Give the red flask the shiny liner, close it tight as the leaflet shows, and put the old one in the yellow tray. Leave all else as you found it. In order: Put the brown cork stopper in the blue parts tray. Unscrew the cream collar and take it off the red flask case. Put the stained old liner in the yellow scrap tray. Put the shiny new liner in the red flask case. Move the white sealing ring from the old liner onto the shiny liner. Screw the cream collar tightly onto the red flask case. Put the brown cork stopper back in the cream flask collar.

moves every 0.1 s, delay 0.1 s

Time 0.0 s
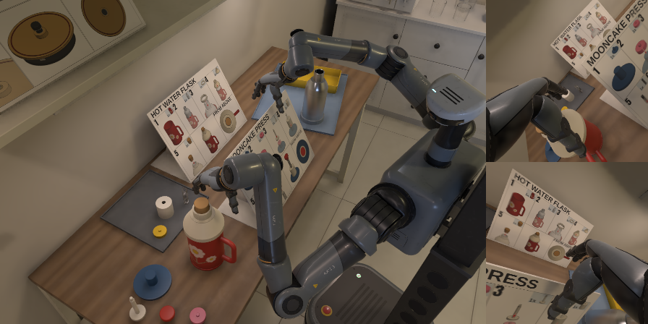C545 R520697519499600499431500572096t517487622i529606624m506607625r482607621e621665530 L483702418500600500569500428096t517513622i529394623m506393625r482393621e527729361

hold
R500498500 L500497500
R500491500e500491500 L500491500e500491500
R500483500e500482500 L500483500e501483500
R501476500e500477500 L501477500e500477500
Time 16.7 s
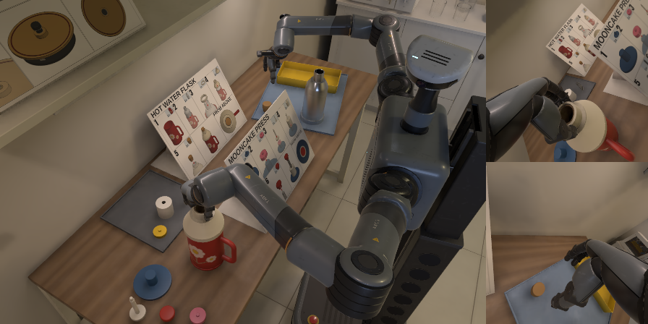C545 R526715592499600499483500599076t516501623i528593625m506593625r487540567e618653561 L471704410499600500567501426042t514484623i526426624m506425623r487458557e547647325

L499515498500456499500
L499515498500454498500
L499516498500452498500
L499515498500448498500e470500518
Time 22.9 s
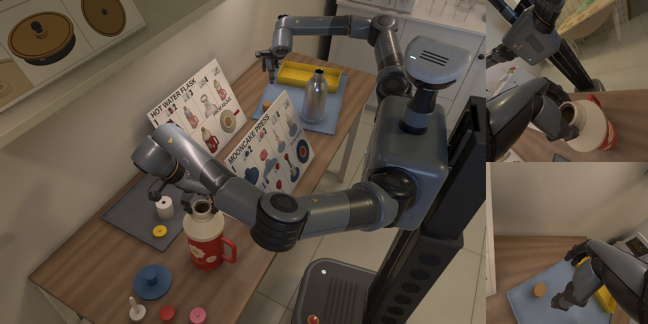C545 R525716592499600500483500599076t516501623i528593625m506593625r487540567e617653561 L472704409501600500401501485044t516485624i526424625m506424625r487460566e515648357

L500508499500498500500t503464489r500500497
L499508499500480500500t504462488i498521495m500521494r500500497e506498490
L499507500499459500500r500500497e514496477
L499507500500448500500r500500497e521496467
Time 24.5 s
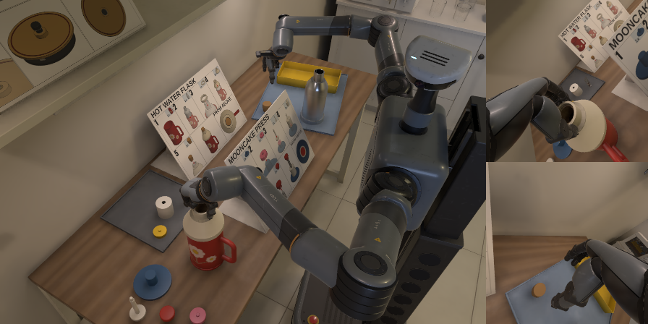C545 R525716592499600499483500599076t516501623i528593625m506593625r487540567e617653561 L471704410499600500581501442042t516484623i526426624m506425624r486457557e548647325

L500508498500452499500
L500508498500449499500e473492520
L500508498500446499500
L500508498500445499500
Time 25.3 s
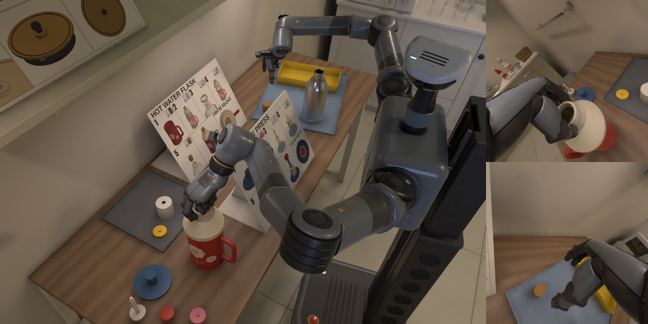C545 R525715592499600500483500599076t516501623i528593625m506593625r487540567e617653561 L470704409498600501562501579042t516484623i526426624m506425624r486457557e523639349

L501508499499456498500e484492535
L501508499500477499500e493494519
R500500500 L501507500500493499500
hold
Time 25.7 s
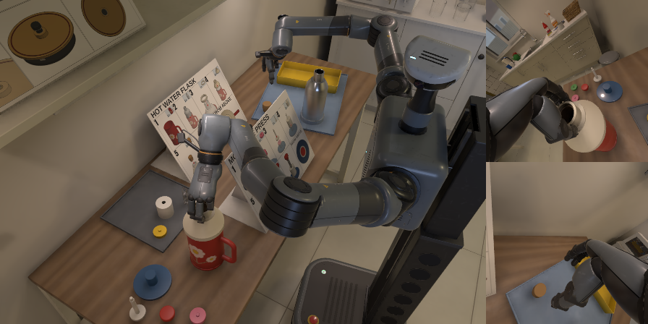C545 R525716592499600500483500599076t516501623i528593625m506593625r487540567e617653561 L470704409499600500516501599042t516484623i526426624m506425624r486457557e520637358

L501508500
R499500500 L501507500t503478496i499511498m500512497
L501505500t500498500i500501500m500501500e501497501
L501503500t500501500i500499500m500499500e502494502
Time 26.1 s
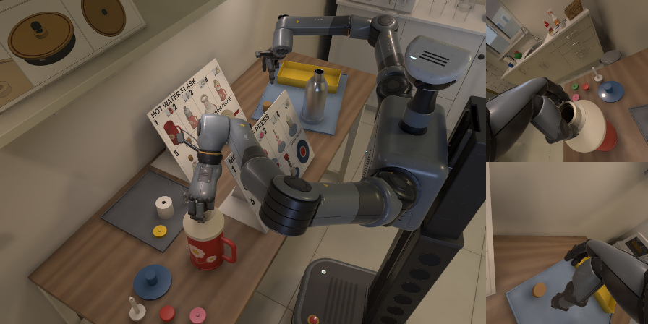C545 R525716592499600500483500599076t516501623i528593625m506593625r487540567e617653561 L470704409499600499516501599044t516485623i526425624m506424624r486457557e520636358

L502502500500501500500t500501500i500499500m500499500e503494501
R499500500 L502501500500504500500t500501500i500498500m500498500e503495499
L501498500500508500500t500502500i500498500m500498500
L501497500500518500500t500507500i501492500m500492500r500501503
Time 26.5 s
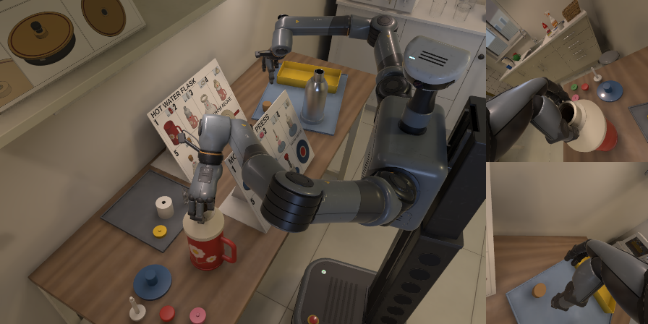C545 R525716592499600500483500599076t516501623i528593625m506593625r487540567e617653561 L471704409500600499522501598049t516487623i526422624m506422624r486457557e521634358

L500498500501534500500i501490500m500492500r500501505
L500499499501546500500t501504500i501494500m500495500r500501505
L500500499500551500500t501500500i500499500r500501506
L500501499500552500500r500501505
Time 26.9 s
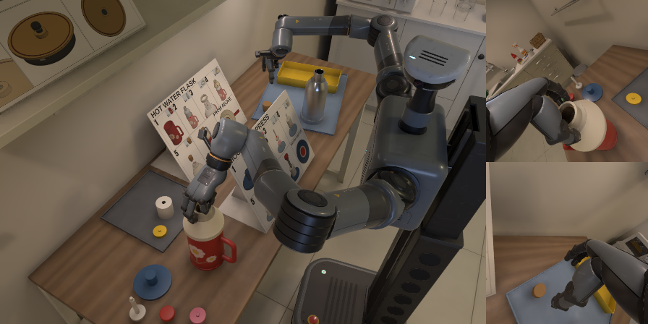C545 R525716592499600499483500599076t516501623i528593625m506593625r487540567e617653561 L470703409500600500574500567062t517493623i527414624m506415624r487459562e528637345

L501501499500552500500r500501504
R500501500 L501500500501552500500
L500499500501552500500
L500500499501551500500
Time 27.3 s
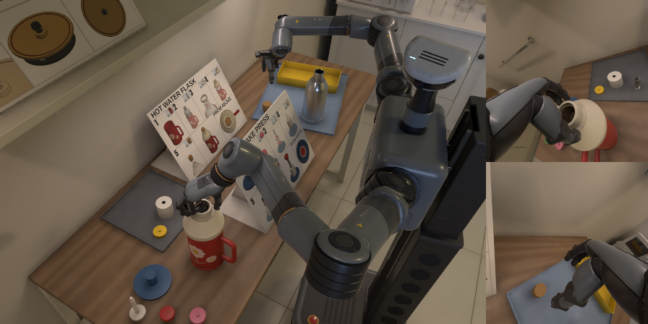C545 R525716592499600499483500599076t516501623i528593625m506593625r487540567e617653561 L471703409500600499600500496061t517492623i527415624m506415624r487460566e542644329

L500500499501549500500
L499499499501547500500
L499499500501544500500
L499500500501542500500
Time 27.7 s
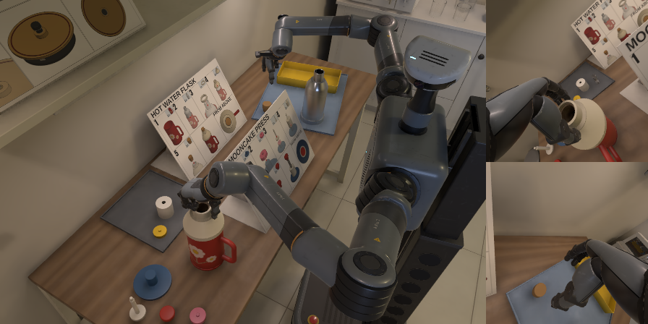C545 R525716592499600500483500599076t516501623i528593625m506593625r487540567e617653561 L471703409500600499573499432061t517492623i527415624m506415624r487460566e548646325

L499500500501542500500
L499499500501543499500e483491513
L500499501501544499500
L500498501501547499500
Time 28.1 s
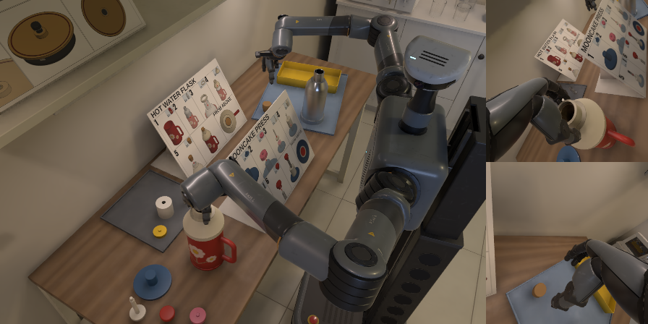C545 R525716592499600500483500599076t516501623i528593625m506593625r487540567e617653561 L471703409499600500519500402061t517492623i527415624m506415624r487460566e541643330

L500500501500551499500
L499500501500552499500e463498534
L500500501500552499500
L501499501500552499500
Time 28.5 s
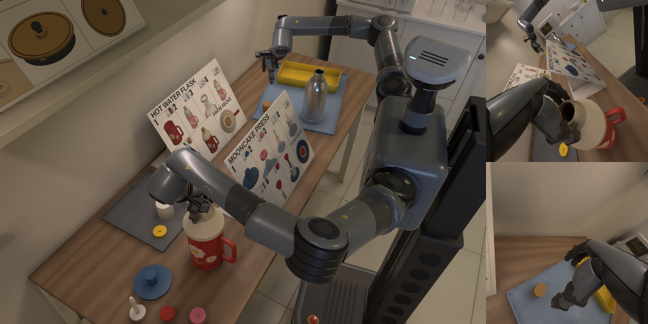C545 R525716592499600500483500599076t516501623i528593625m506593625r487540567e617653561 L472703409499600501446500416061t517492623i527415624m506415624r487460566e527642343

L501500501499552499500e471504538
L500500500499552499500
L500499500499544500500
L500500501499524500500e492500517
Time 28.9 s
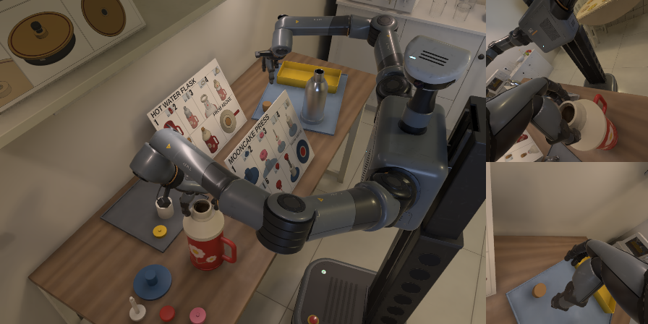C545 R525716592499600500483500599076t516501623i528593625m506593625r487540567e617653561 L472703409500600501402500478061t517492623i527415624m506415624r487460566e517645356

hold
L501499499
hold
Lt500495500i500505500m500504500
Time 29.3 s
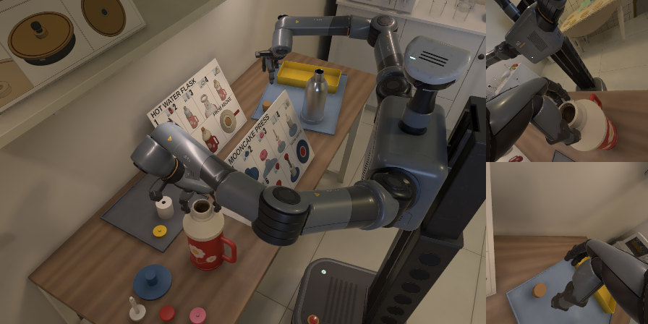C545 R525716592499600500483500599076t516501623i528593625m506593625r487540567e617653561 L472703409500600500402500480061t517492623i527415624m506415624r487460566e516644358

L500500500500501499500t500489500i499510500m500510500
L500500499500503499500t500488500i499512500m500512500
L501501499500503500500t500489500i499510500m500511500
L501501499499502500500t501491499i500503500m500502499r500500499
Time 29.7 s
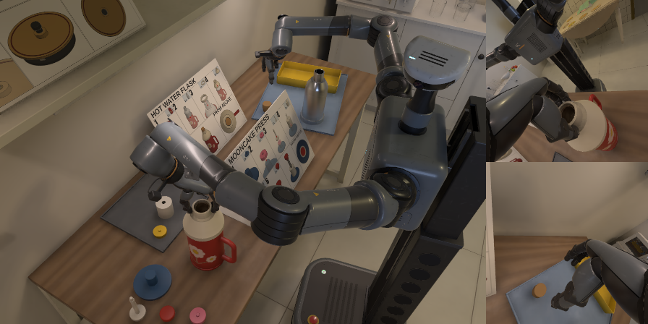C545 R525716592499600500483500599076t516501623i528593625m506593625r487540567e617653561 L472703409501600500401501483045t517485624i526424625m506424625r487460566e516644358

L500502499t502475495i499509498m500507497r500500497
L499505500500501500500t504461488i499516496m500514495
L500507500i499518496m500515495r500500497
L501508499500492500500t504461487i498522495m500519494r500500497
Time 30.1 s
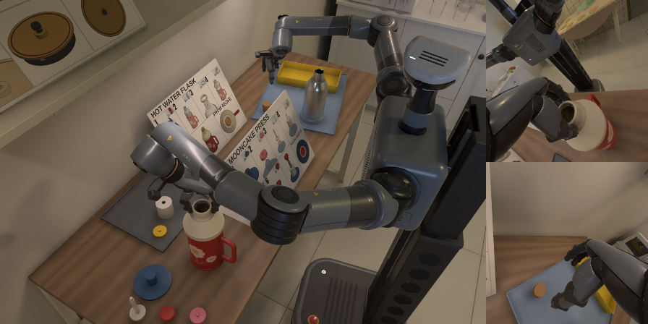C545 R525716592499600500483500599076t516501623i528593625m506593625r487540567e617653561 L472703409500600500401500485043t517483623i526423624m506424624r487460563e516644359

L501508499500471500500t504462488m500519495r500500497
L501508499500454500500m500518495r500500497e517497471
L500507499500447499500i498520495r500500497e523495466
R499494499 L500507499500446499500e528496463
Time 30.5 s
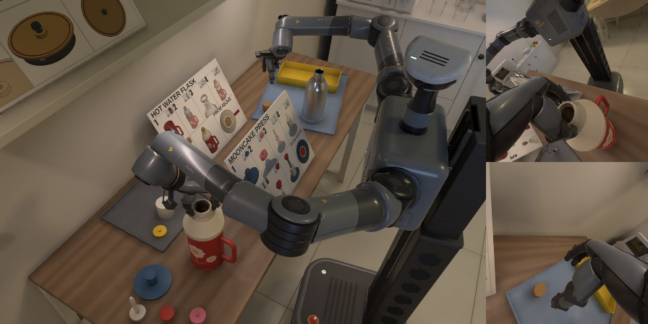C545 R525716592499600500483500599076t516501623i528593625m506593625r487540567e617653561 L472703409500600500426500433042t515483623i526424624m506424624r487460559e522643348

R498480500 L500507499501446499500e533497462
R498464500 L499507499501445500500t507461487i498520496r500499499
R498451500 L499508498500445500500
R498449499 L499508498500448499500
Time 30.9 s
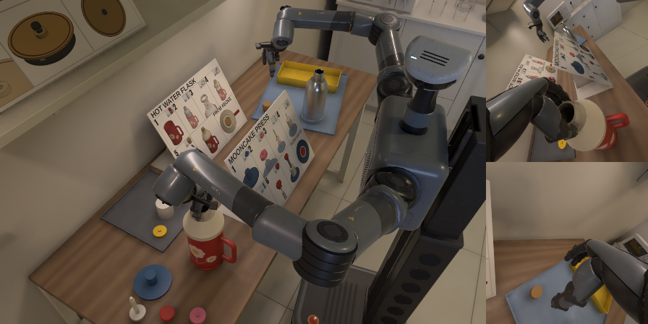C545 R525702592498600500483500599076t516501623i528593625m506593625r487540567e618651560 L472703410499600500496500400042t516483623i526424624m506424624r487459558e537642334

R497453497500499500500 L499508498501452499500r500499499
R495458493500498499500 L499508498501457500500
R494468482500494499500 L500508499500459500500
R492481468501489500500 L500508499500459499500
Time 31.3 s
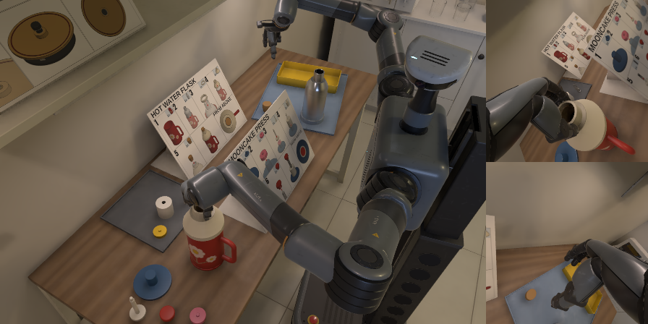C545 R524683587499600499477500597076t516501623i528593625m506593625r487540567e618648559 L471703410499600500565500424042t516483623i526424625m506424624r487458557e547645326

R491488460501487500500 L500508499500458499500
R490491456500486499500 L500508499500456500500
R488493453499484499500 L500508499500453500500
R487496450499483500500 L500508499500450499500e479491515
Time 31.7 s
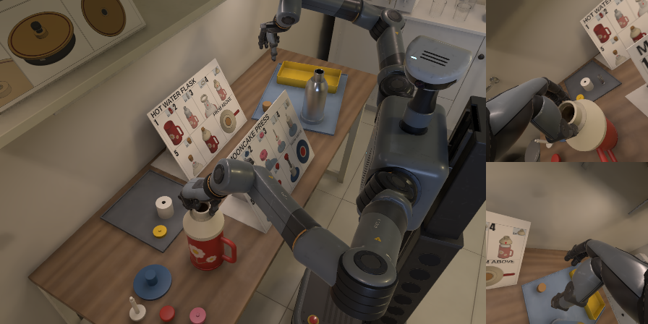C545 R521679570499600500458500591076t516501623i528593625m506593625r487540567e618647559 L471703410499600500596501471042t516483623i526423625m506424624r487458557e546646326

R487497447500482500500e495495499 L500508499500448499500e470485525
R488498446500482500500 L499508499499446499500e464484533
R488498446500481500500 L499508498500446499500e464484539
R488498446499481500500 L500508498500446499500
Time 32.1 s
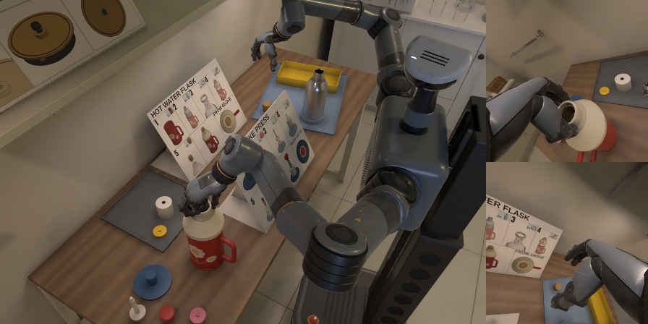C545 R516678544499600500432499574076t516501623i528593625m506593625r487540567e615646559 L471703409498600501583501555042t516483623i526423625m506424624r487458557e533639338

R488497445499482499500 L500508498499445498500
R489497445500482499500 L500508498499445498500
R489498444500481500500 L500508499499447498500e478492542
R489498445499481500500 L501503499499464498500e489489530
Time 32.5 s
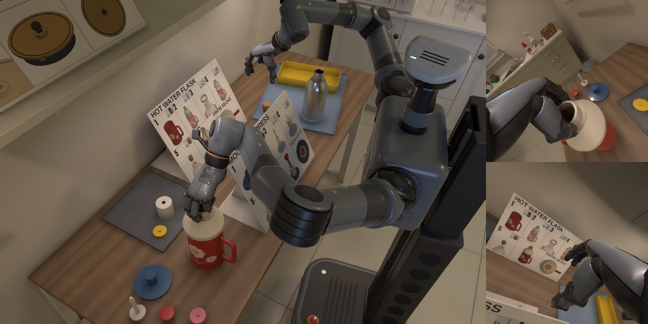C545 R512677523499600500417499556076t516501623i528593625m506593625r487540567e606646558 L471703409499600500529500596042t515483623i526424625m506424624r487458557e522634356

R489497446499482500500 L501497498499485499500
R490497453499484500500 L500492498500496499500e504491504
R493497461500487500500e480497494 L501488499e506489503
R497498478500493501500 L501490500e504492502
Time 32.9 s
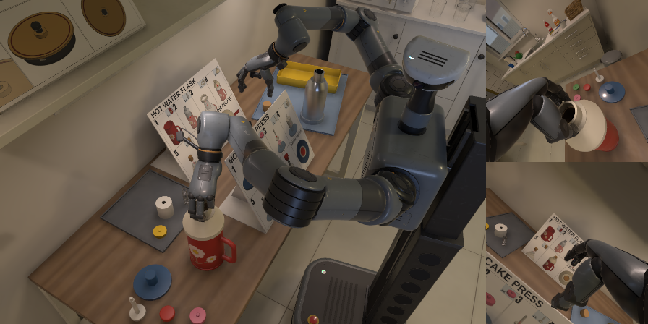C545 R508676503500600500406500534076t516501623i528593625m506593625r487540567e594645556 L471700408500600500516500599042t516483623i526423625m506424624r487458557e522630360

R500499493 L501495501
hold
hold
hold
